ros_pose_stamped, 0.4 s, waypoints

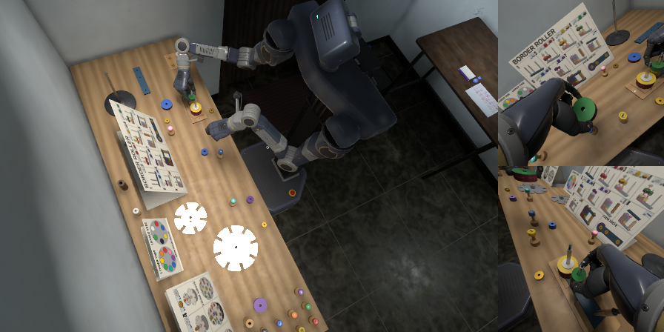R 383 -378 77, -25 34 -91, 80 60 0, 16, tips 14 26 124, 15 69 125, 6 45 64, -10 42 58, -22 41 52. L 376 -102 192, -4 -17 -98, -97 23 0, 33, tips 16 -14 125, 15 -78 125, 6 -45 63, -10 -43 56, -22 -42 51. Base. Camera 656 430 1393, -26 -26 -93, -89 44 13
right_pose: {position: {x: 0.3826, y: -0.3776, z: 0.0772}, orientation: {x: -0.435, y: -0.873, z: -0.099, w: 0.194}}
right_gripper: {position: 0.0159}
right_thumb: {thumb_x: 0.0143, thumb_y: 0.0259, thumb_z: 0.1243}
right_index: {index_x: 0.0150, index_y: 0.0688, index_z: 0.1251}
right_middle: {middle_x: 0.0063, middle_y: 0.0449, middle_z: 0.0644}
right_ring: {ring_x: -0.0104, ring_y: 0.0420, ring_z: 0.0576}
right_little: {little_x: -0.0215, little_y: 0.0414, little_z: 0.0519}
left_pose: {position: {x: 0.3757, y: -0.1020, z: 0.1917}, orientation: {x: 0.619, y: -0.780, z: 0.054, w: 0.070}}
left_gripper: {position: 0.0329}
left_thumb: {thumb_x: 0.0156, thumb_y: -0.0137, thumb_z: 0.1246}
left_index: {index_x: 0.0153, index_y: -0.0785, index_z: 0.1250}
left_middle: {middle_x: 0.0063, middle_y: -0.0448, middle_z: 0.0630}
left_ring: {ring_x: -0.0103, ring_y: -0.0430, ring_z: 0.0561}
left_little: {little_x: -0.0221, little_y: -0.0422, little_z: 0.0512}
base: {forward: 0.0000, left: 0.0000, turn_left: 0.000}

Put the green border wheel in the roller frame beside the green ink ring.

right_pose: {position: {x: 0.3826, y: -0.3776, z: 0.0712}, orientation: {x: -0.432, y: -0.876, z: -0.096, w: 0.193}}
right_gripper: {position: 0.0012}
right_thumb: {thumb_x: 0.0148, thumb_y: 0.0293, thumb_z: 0.1238}
right_index: {index_x: 0.0150, index_y: 0.0653, index_z: 0.1246}
right_middle: {middle_x: 0.0063, middle_y: 0.0450, middle_z: 0.0644}
right_ring: {ring_x: -0.0106, ring_y: 0.0421, ring_z: 0.0575}
right_little: {little_x: -0.0211, little_y: 0.0414, little_z: 0.0517}
left_pose: {position: {x: 0.3745, y: -0.1018, z: 0.1930}, orientation: {x: 0.620, y: -0.780, z: 0.054, w: 0.069}}
left_gripper: {position: 0.0182}
left_thumb: {thumb_x: 0.0154, thumb_y: -0.0222, thumb_z: 0.1233}
left_index: {index_x: 0.0161, index_y: -0.0703, index_z: 0.1243}
left_middle: {middle_x: 0.0063, middle_y: -0.0436, middle_z: 0.0638}
left_ring: {ring_x: -0.0097, ring_y: -0.0417, ring_z: 0.0562}
left_little: {little_x: -0.0218, little_y: -0.0422, little_z: 0.0512}
base: {forward: -0.0001, left: -0.0005, turn_left: 0.000}
